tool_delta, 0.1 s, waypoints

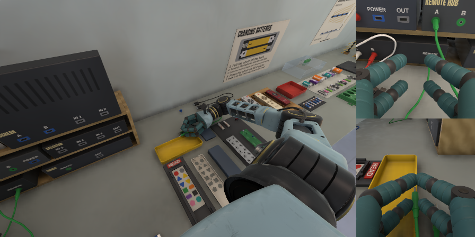R 32 508 415, -84 27 -47, -49 0 87, 0, tips 18 -4 130, 19 7 130, -19 10 132, -19 -10 131. L -498 439 49, -54 31 78, 82 0 57, 19, tips 19 18 131, 19 -18 131, -19 -18 131, -19 18 131. Base. Head -40 46. Camera 1357, 0 72 70, 100 0 0

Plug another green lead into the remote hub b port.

R514507496500499500501t500510495i500484491m500481490r500519490 L501500500501500501499t500499500i500501500m500500500r500500500 B500500500 E501500
